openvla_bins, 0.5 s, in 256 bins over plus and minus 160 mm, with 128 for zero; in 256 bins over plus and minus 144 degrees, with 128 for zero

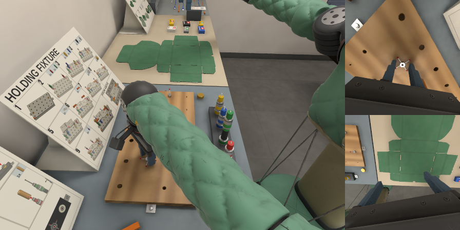R 52 -481 892, 0 74 67, -22 -65 72, 110. L -73 121 606, -1 74 67, -59 -55 59, 34. Base. Camera 516, 1 -74 -67

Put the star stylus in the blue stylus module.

128 128 128 128 128 128 255 128 131 131 128 128 128 0 128 128 128
